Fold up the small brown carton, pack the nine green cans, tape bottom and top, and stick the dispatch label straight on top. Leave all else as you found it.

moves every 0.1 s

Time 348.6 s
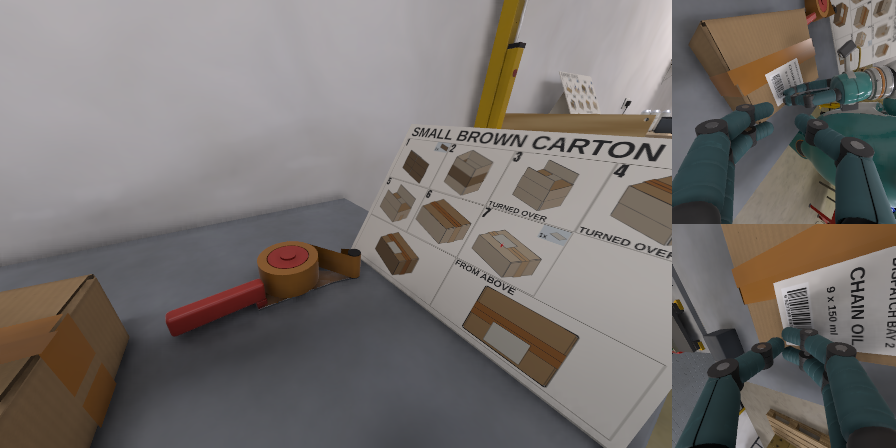C526 R400534253444582486580557519002t500489645i512509646m488508647e499451261 L372513250570568523571430490022t500520645i512481647m488481647e363490171 E500526

R515469519t500481500i500519500m500520500e519477511
R519470520501500500500t500489500
R529468518507500501500
R542468516513500502500t500499500m500502500
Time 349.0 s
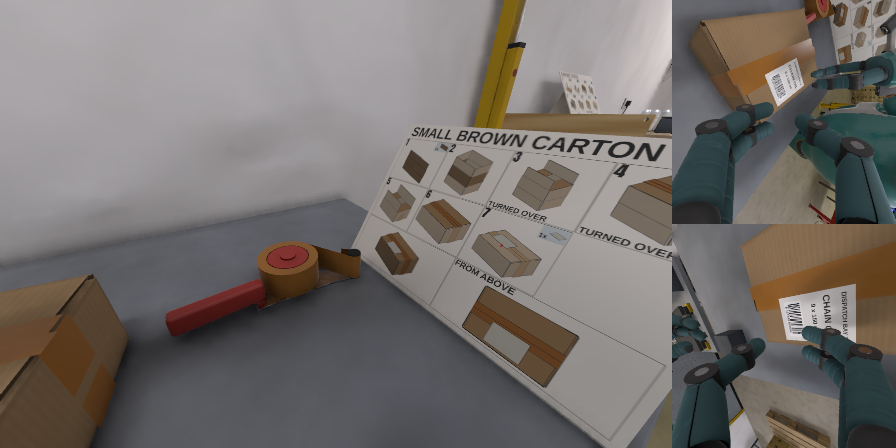C526 R409520262443582490579557521039t500471645i512527647m488527647e508437264 L372513250570568523571430490022t500520645i512481647m488481647e363490170 E500526

R553476517513501502500
R559487519510501501500
R561493521508500501500
R561494523507500501500
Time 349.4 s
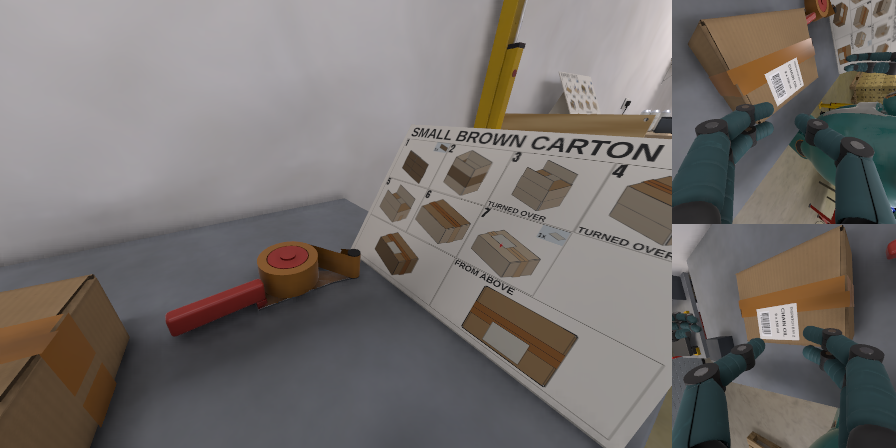C526 R434513270441580505578555531039t500471645i512528647m488528647e523415260 L372513250570568523571430490022t500520645i512481647m488481647e363490171 E500526

R561493523506500500500
R560493523505500500500
R559493525505501500500
R559493525505501500500
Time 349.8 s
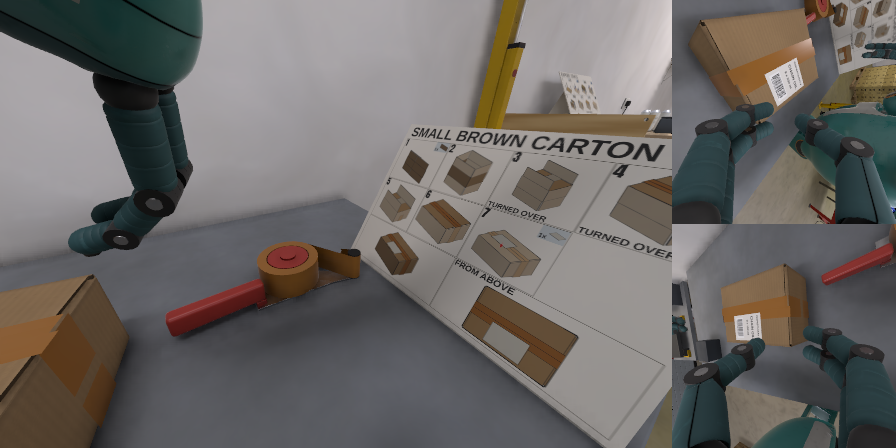C526 R461510281440579512577553535039t500471645i512528647m488528647e542406259 L372513250570568523571430490022t500520645i512481647m488481647e363490171 E500526

R558491526505500500500
R558491526504500500500
R558490527504500501500e580516504
R557489527504500501500e585528500
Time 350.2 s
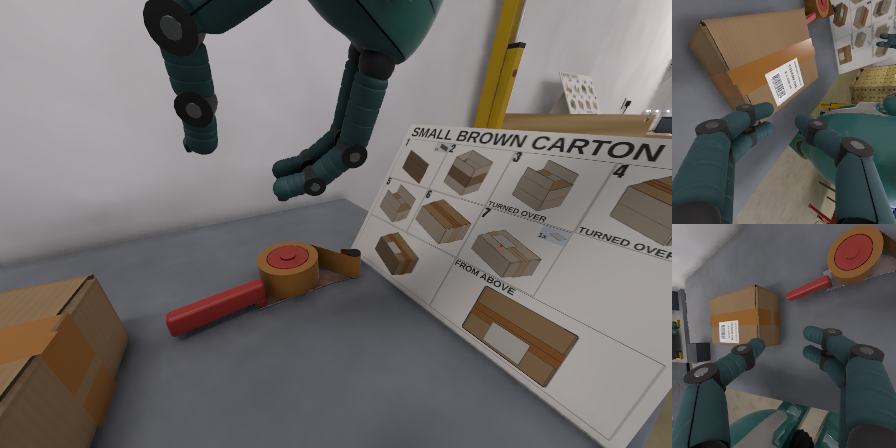C526 R486505292439577518577552538039t500471645i512528647m488528647e572409261 L372513250570568523571430490022t500520645i512481647m488481647e363490170 E500526

R556487527503500500500e583535493
R556487529503500500500
R555485530504500501500
R555486530503500501500
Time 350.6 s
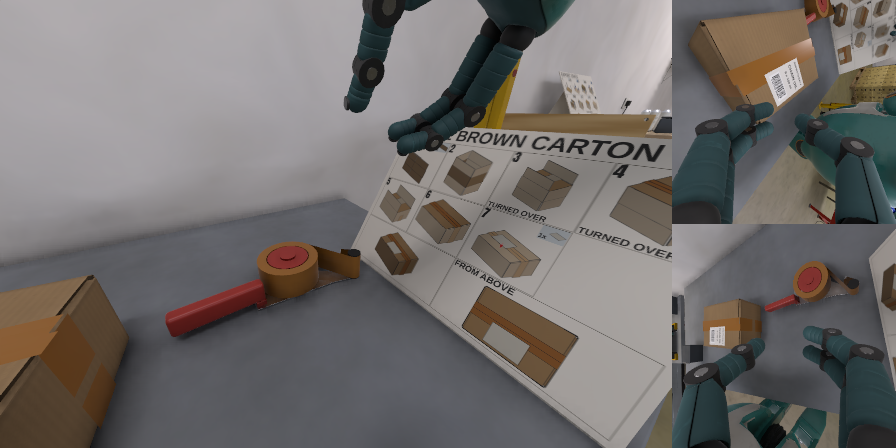C526 R511499305438575522576550541039t500471645i512528647m488528647e605425255 L372513250570568523571430490022t500520645i512481647m488481647e363490171 E500526

R555485530503500501500
R555485531503500501500e528519479
R555485531503500501500e520515483
R554486531504499501500e515513487
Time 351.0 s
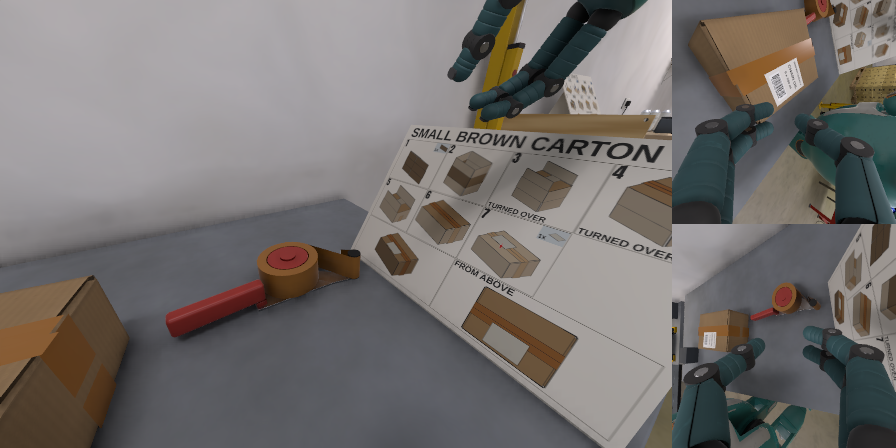C526 R536493318437573526576549543039t500471645i512528647m488528647e619435246 L372513249570568523571430490022t500520645i512481647m488481647e363490170 E500526

R555489532504499501500
R555490533503500501500
R555497533503500501500
R551504531503500501500
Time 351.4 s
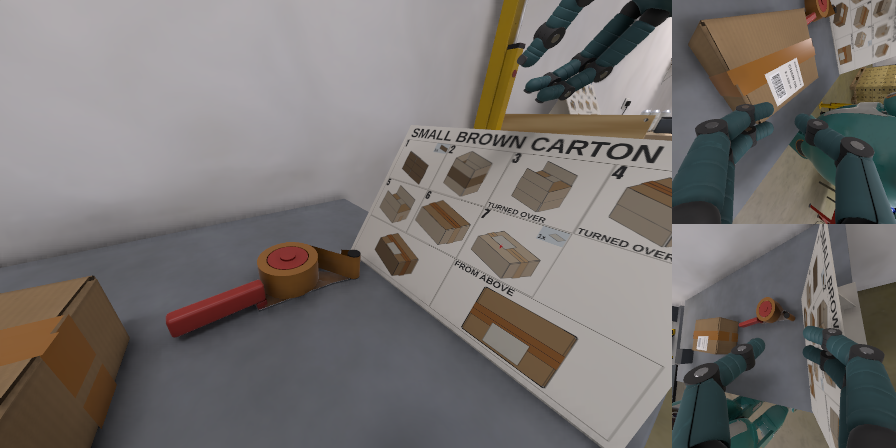C526 R561489332436571529574549546039t500471645i512528647m488528647e622441245 L372513250570568523571430490022t500520645i512481647m488481647e363490171 E500526

R537516523503500501500
R521523513502500501500e502517507
R509517506e503514503
Re501505502
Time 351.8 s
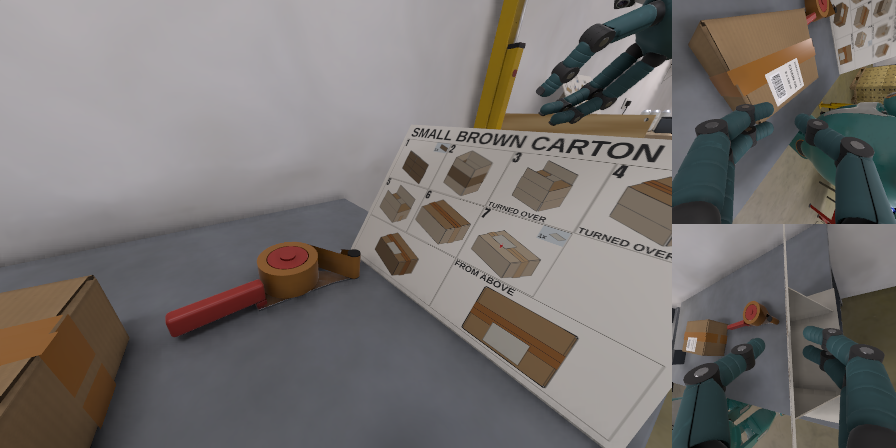C526 R572496339435569530574549547039t500471645i512528647m488528647e623447248 L372513250570568523571430490022t500520645i512481647m488481647e363490171 E500526

hold
hold
R497506500500500500500t500503500i500497500m500497500
R493512500t500503499
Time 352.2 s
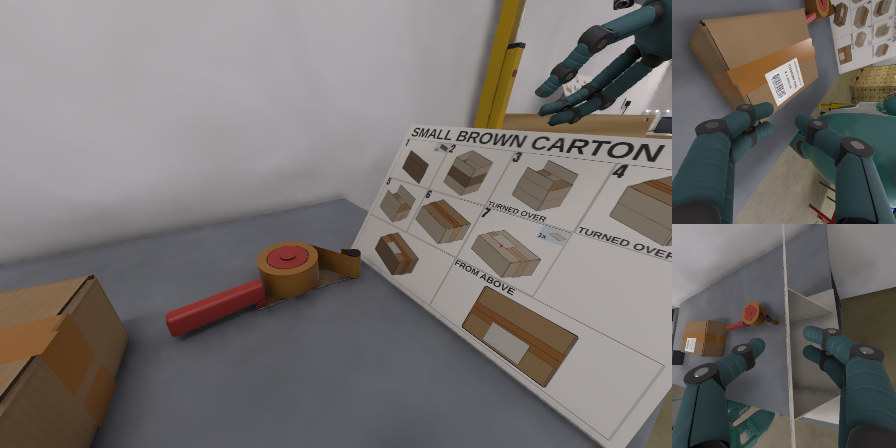C526 R572497339435569531574548547038t500472645i512527647m488527647e623448248 L372513250570568523571430490022t500520645i512481647m488481647e363490171 E500526

R489517499t500502500i500498500m500498500e502510501
R487520497t500504499i500497499m500497499
R488522495t500499501i500500501m500499500
R489521494t500499500i500500501m500500501
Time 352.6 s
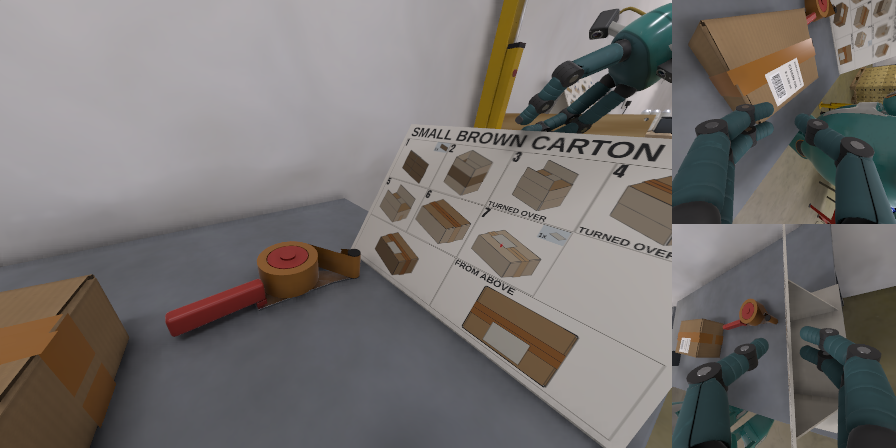C526 R567505338435569530574548547032t500475645i512524646m488524646e623451249 L372513250570568523571430490022t500520645i512481647m488481647e363490171 E500526

R492519494t500499501m500501501
R494514496
R497508498i500500499
hold
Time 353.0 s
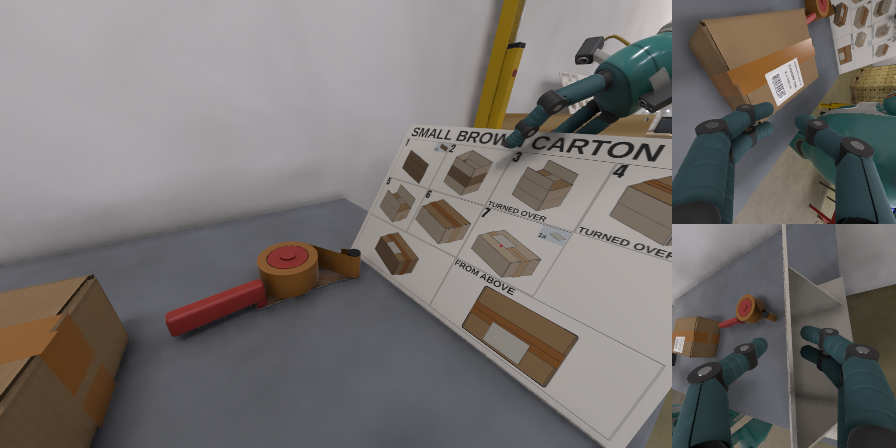C526 R564511336435569531574548547034t500474646i512525647m488525647e624453249 L372513250570568523571430490022t500520645i512481647m488481647e363490171 E500526

hold
hold
Rt500506500i500496501m500494500 Lt500508500i500492500m500491500
Lt500517500i500483500m500483500
Rt500506500i500495500m500494500 Lt500523500i500476500m500476500
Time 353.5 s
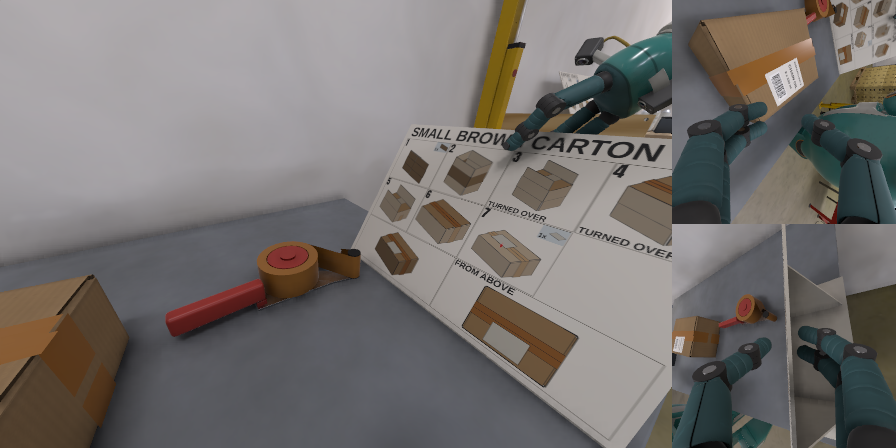C526 R564511336435569531574548547025t500479646i512522647m488521647e624453249 L372513250570568523571430490043t500531646i512471647m488471647e363490171 E500526

Rt500506500i500494500m500494500 Lt500521500i500478500m500478500
Rt500506500i500494500m500494500
Rt500506500i500494500m500494500
Rt500506500i500494500m500494500
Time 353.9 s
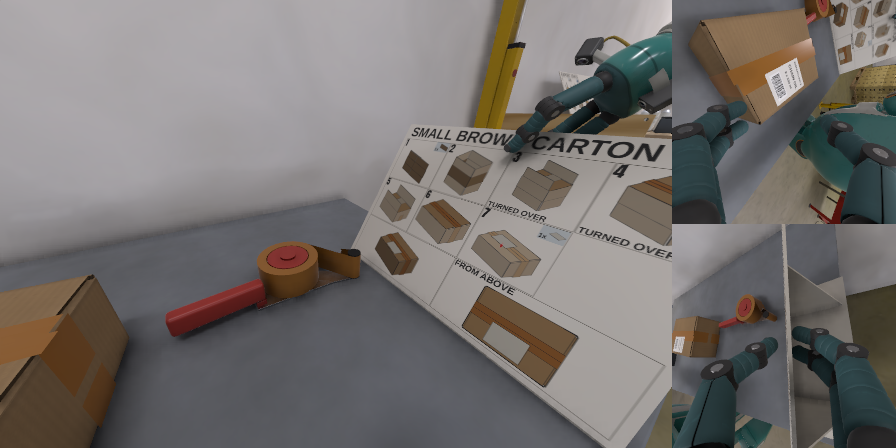C526 R564511336435569531574548547013t500485646i512516647m488515647e624453249 L372513250570568523571430490077t500547646i512454647m488453647e363490171 E500526

Rt500506500i500494500m500494500
Rt500506500i500494500m500498500 Lt500501500
Rt500506500i500494500m500499499
Ri500496499
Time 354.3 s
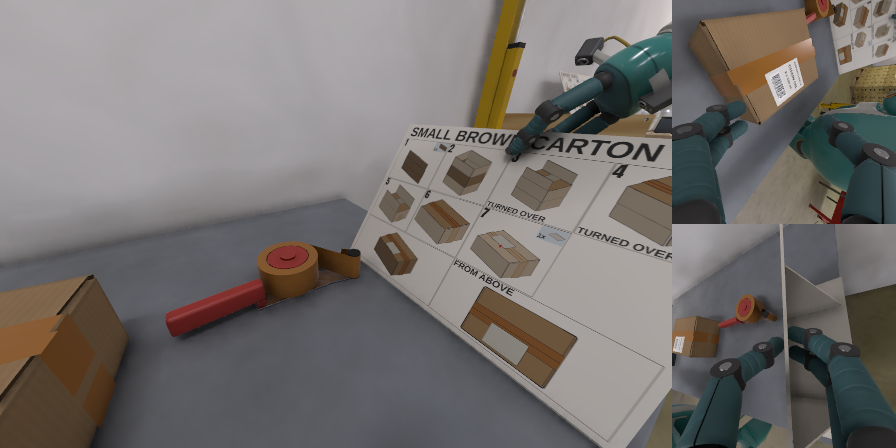C526 R564512336435569531574548547001t500493646i512511648m488511647e624453249 L372513250570568523571430490079t500549646i512453647m488453647e363490171 E500526

Rt500505497i500495497m500493497
R499496500t500512493i500488494m500487495 L496498498e499494499
R499490500t500519488i500482491m500481492 L489494493e498486497
R500485500t500520488i500482491 L481490489e498483496
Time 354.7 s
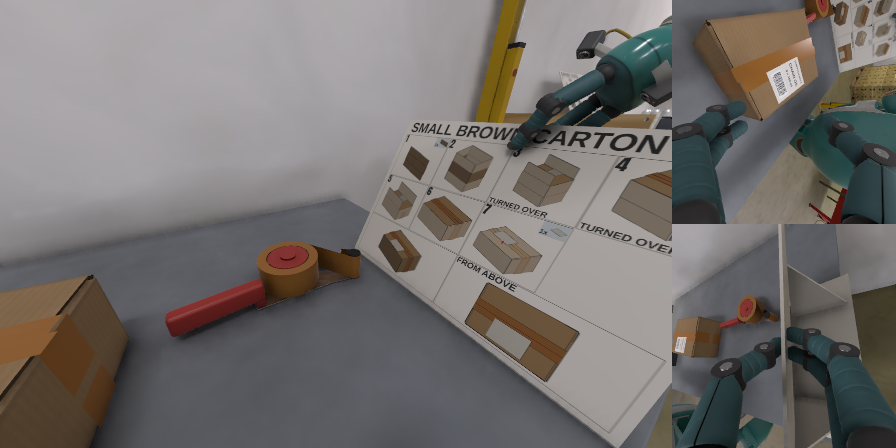C526 R564509336435569530574548547000t500494645i512508646m488509646e624453249 L368511248570568523571430490079t500549646i512453647m488453647e363487170 E500526

R501485499i500483492m500482492 L473487484e498483498
R501489500 L469484482e498477498
R500495500 L469484482e497478501
Rt500520488i500484493 L469483483e497484505
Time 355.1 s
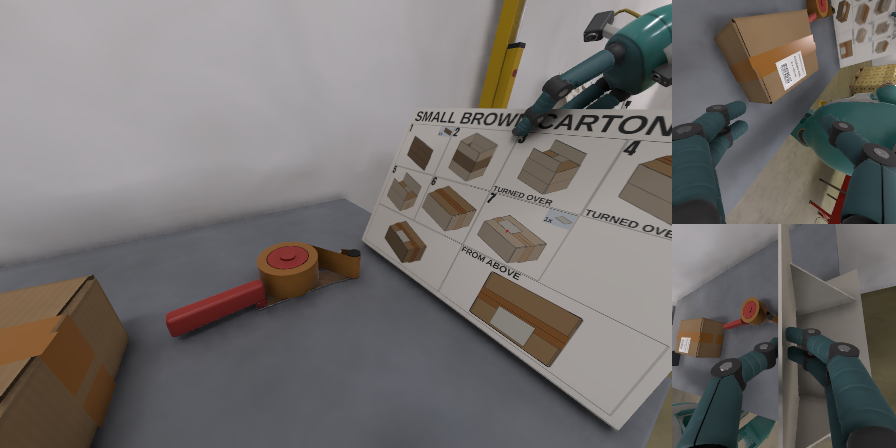C526 R564505336435569531574548548000t500494645i512508646m488509646e624451248 L355504240570568523571430490079t500549646i512453647m488453647e362478169 E500526

L469484482e496489509
L473486484e497486508
L478488488e498479506
L485493492e499481505
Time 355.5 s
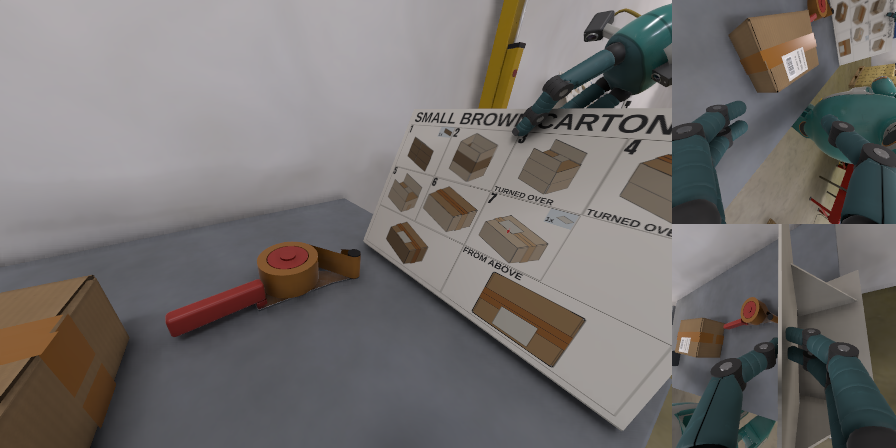C526 R564505336435569531574548547000t500494645i512508646m488509646e624451248 L345499234570568523571430490079t500549646i512453647m488453647e360471173 E500526

L494497496
R500499500
hold
hold
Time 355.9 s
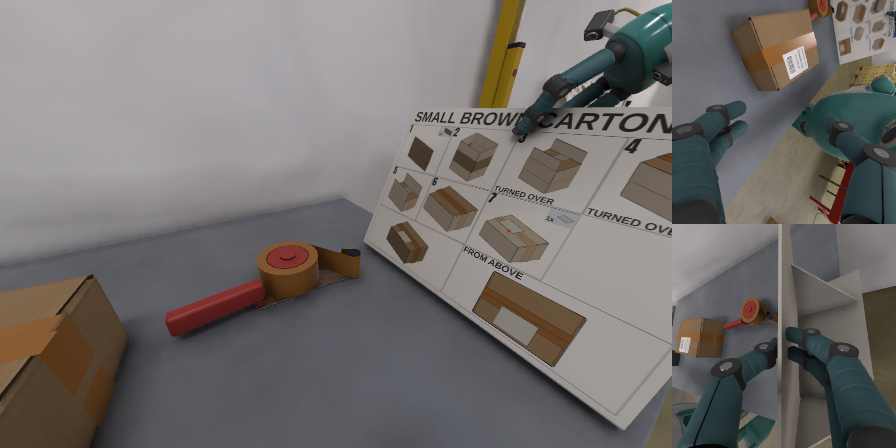C526 R564505336435569531574548547000t500494645i512508646m488509646e624451248 L343498233570568523571430490079t500549646i512453647m488453647e360469173 E500526

hold
hold
L500501500
hold
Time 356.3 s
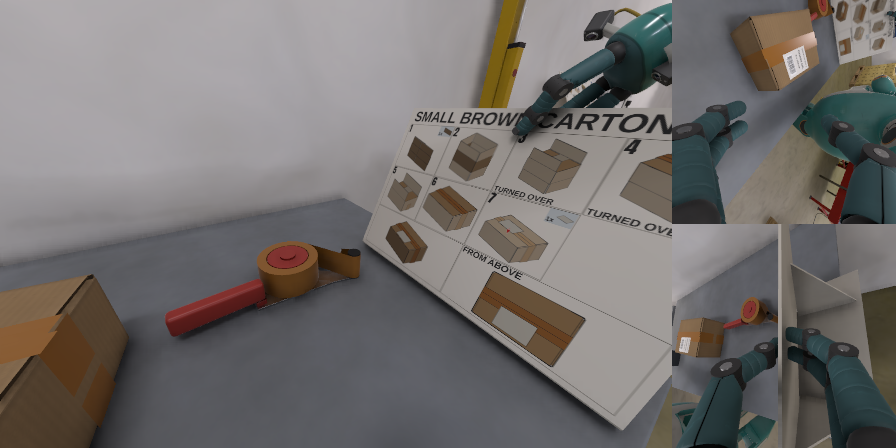C526 R564505336435569531574548547000t500494645i512508646m488509646e624451248 L343498234570568523571430490079t500549646i512453647m488453647e360469173 E500526

hold
L500500499
hold
B499500500
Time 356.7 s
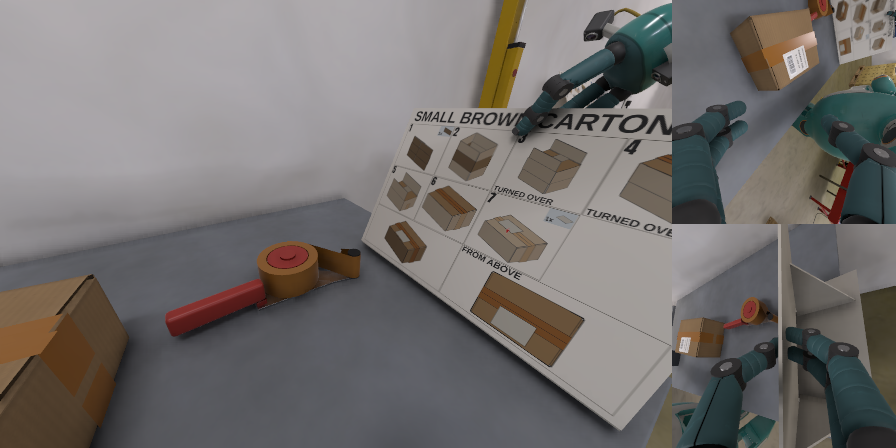C526 R564505336435569531574548547000t500494645i512508646m488509646e624451248 L344498233570568523571430490079t500549646i512453647m488453647e360469173 E500526

B491495500
B479487501
B467480501
Ri500485493m500481491 B462478500
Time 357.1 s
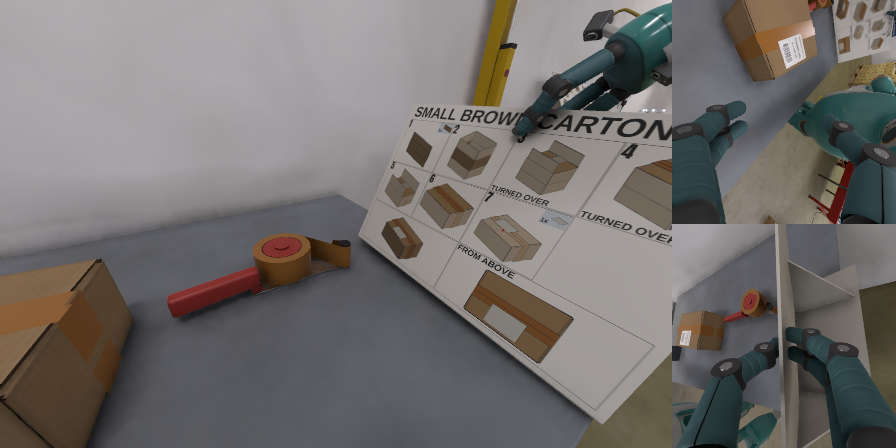C526 R564505336435570530574548547000t500494645i512508646m488509646e622451250 L344498233570568522571430490079t500549646i512453647m488453647e359469175 E500526

B466480500
B477486501
hold
hold
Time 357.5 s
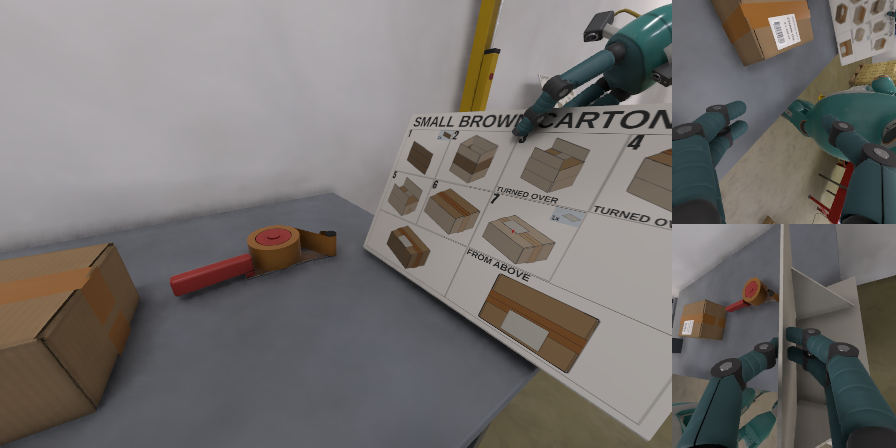C526 R564505336435569531574548547000t500494645i512508646m488509646e623451249 L344498233570568523571430490079t500549646i512453647m488453647e360469173 E500526

hold
hold
hold
hold
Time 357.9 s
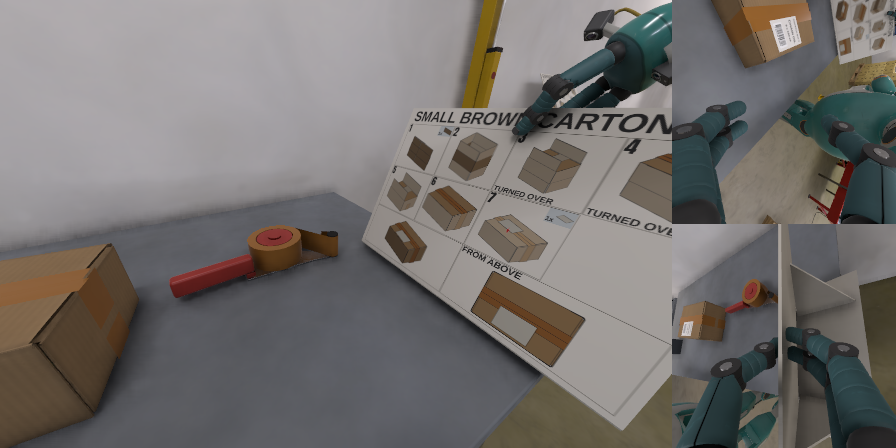C526 R564505336435569531574548548000t500494645i512508646m488509646e624451248 L343498233570568523571430490079t500549646i512453647m488453647e360469173 E500526

hold
hold
hold
hold
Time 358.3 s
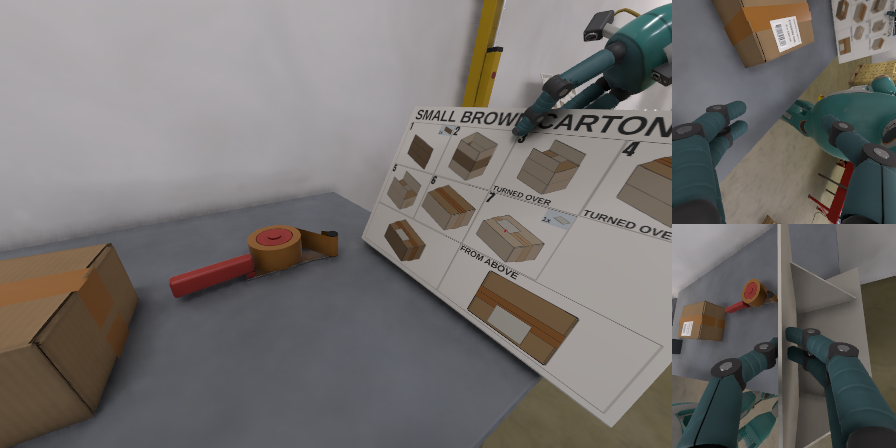C526 R564505336435570531574548547000t500494645i512508646m488509646e624451248 L344498233570568523571430490079t500549646i512453647m488453647e360469173 E500526

R495499492500492500500
R490499486500484500500
R488498484500481501500
R488497484500481501500
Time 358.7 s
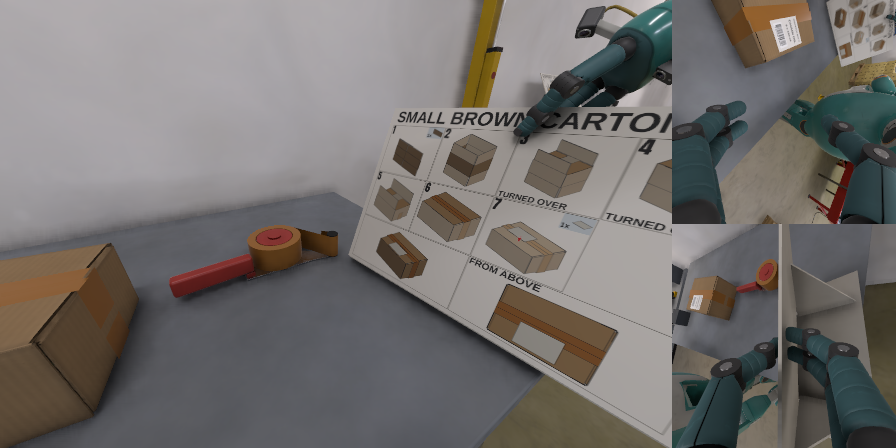C526 R560505330430569515561548563000t500494645i512508646m488509646e623452250 L344498233570568523571430490079t500549646i512453647m488453647e360469173 E500526

R489498483499481501500
R488499483499481501500
R487498484500481500500
R486498484500481500500e491500512
